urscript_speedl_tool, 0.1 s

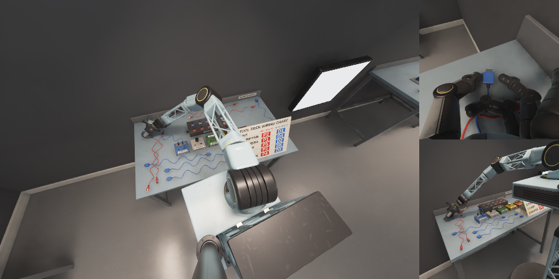R -570 1004 709, -76 64 11, 17 3 98, 34, tips 0 -27 176, 30 126 155, 0 31 178, -30 -26 121. Camera 1878, 0 85 53, 100 0 0

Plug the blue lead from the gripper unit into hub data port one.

speedl(in_tool([0.000, 0.000, 0.000, 0.00, 0.00, 0.00]), a=5)
rq_move(199)
set_thumb([0.000, 0.000, 0.000])
set_index([0.000, 0.000, 0.000])
set_middle([0.000, -0.040, 0.009])
set_ring([0.000, 0.005, -0.016])
